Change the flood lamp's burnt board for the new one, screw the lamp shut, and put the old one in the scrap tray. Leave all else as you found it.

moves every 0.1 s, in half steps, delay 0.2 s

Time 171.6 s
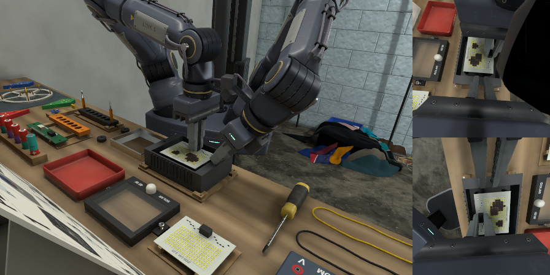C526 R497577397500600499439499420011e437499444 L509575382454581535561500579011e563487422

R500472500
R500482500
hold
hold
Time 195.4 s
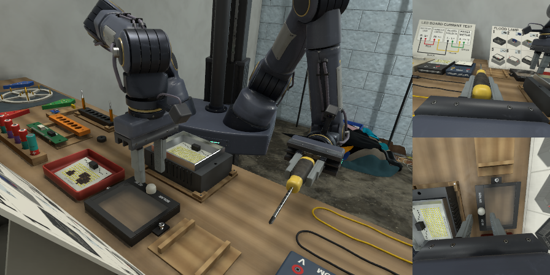C526 R476579365500600500439500421039e440514434 L546571361445505417417500555029e559493415

R498530502
R498524502
R498512502
hold
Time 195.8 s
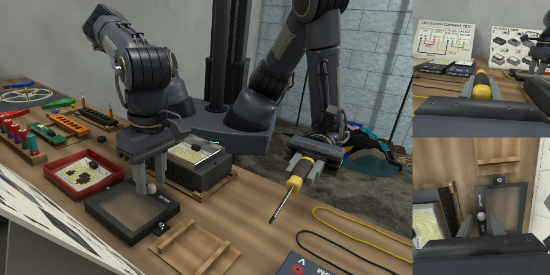C526 R476585365500600500439500421039e439516433 L546571361445505417417500555029e559493415

hold
R500498502498500500461
hold
hold
R498498502
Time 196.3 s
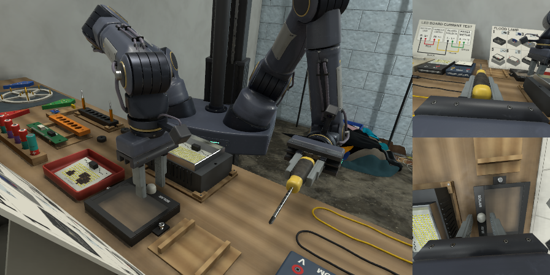C526 R476586365500600499439499421039e439516433 L546571361445505417417500555029e559493415

hold
hold
R498490502
R498478502
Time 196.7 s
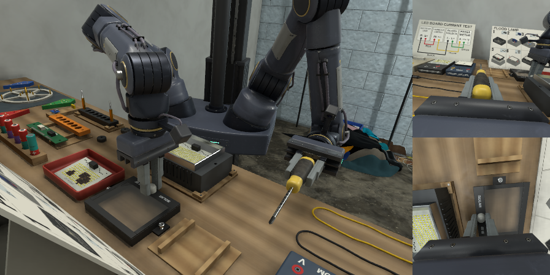C526 R476586365499600499439499421019e439516433 L546571361445505417417500555029e559493415

R498468502
R500468502
R500476502
R498488502
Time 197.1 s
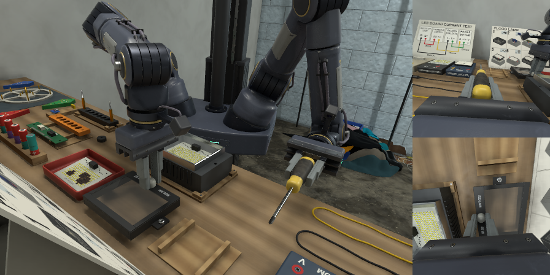C526 R476581365500600499439499421019e440514434 L546571361445505417417500555029e559493415

hold
hold
R500498502
R500488502
R498474502
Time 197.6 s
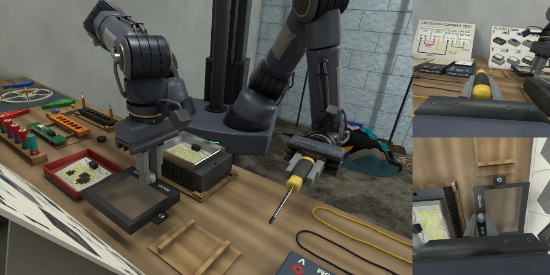C526 R476579365500600499439499421019e440514434 L546571361445505417417500555029e559493415

R498454502e504496501
R501436504
R506434511
R516444525
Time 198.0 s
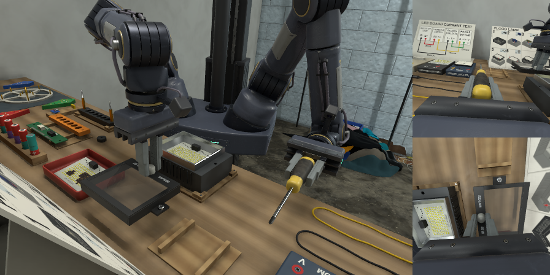C526 R476571365500600499439499421019e441512435 L546571361445505417417500555029e559493415

R529462549498500500500
R544480572496500499500
R552492589494500499500
R555498592494500501500
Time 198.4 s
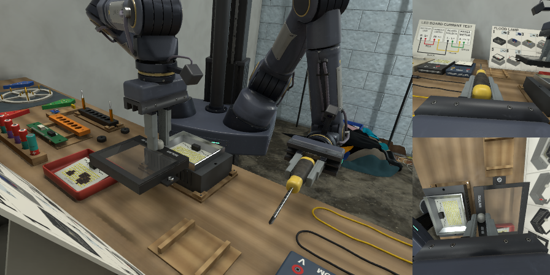C526 R482563374500600498439498421019e439504441 L546571361445505417417500555029e559493415

R557498592494498501500e489462535
R554498587496498499500
R547500576496500499500
R538500561
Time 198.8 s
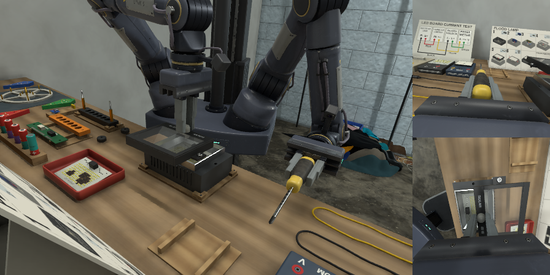C526 R494563393499600493439494421019e436494449 L547571361445505417417500555029e559493415

R525504540
R513514520
R503516505
R498508502
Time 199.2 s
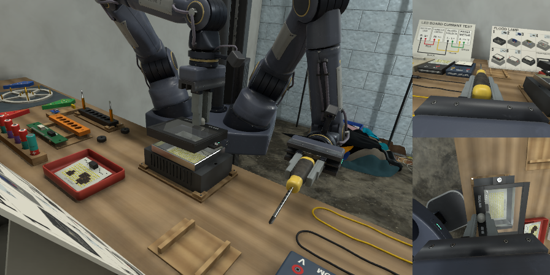C526 R500564402499600492439493421019e438491452 L547571361445505417417500555029e559493415

R498502502498500500500
hold
hold
hold
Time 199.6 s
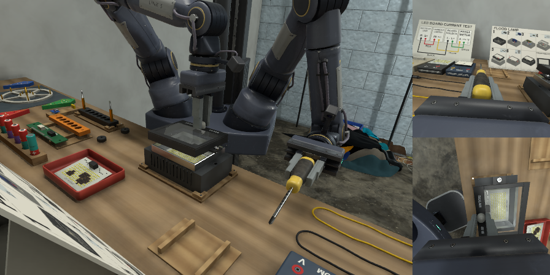C526 R500566402499600492439493421019e438492451 L546571361445505417417500555029e559493415

R500504500
R502508500
R500508502
R500504500
R499502494500500500500
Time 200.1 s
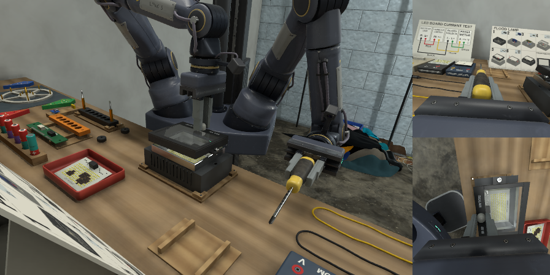C526 R500567402499600492439493421019e438492451 L546571361445505417417500555029e559493415

R501500494504500501500
R500502498506500501500
R500504500506500501500
R498506500508500500500
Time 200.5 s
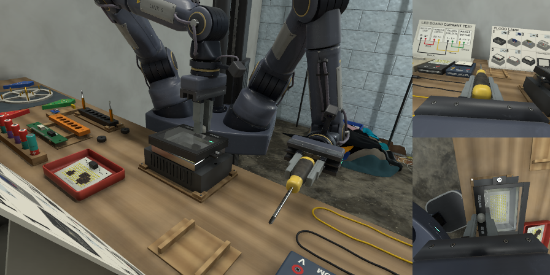C526 R500568400499600494439495421019e439494449 L546571361445505417417500555029e559493415

R498506502
R499508504502500500500
R499508504
R498508502
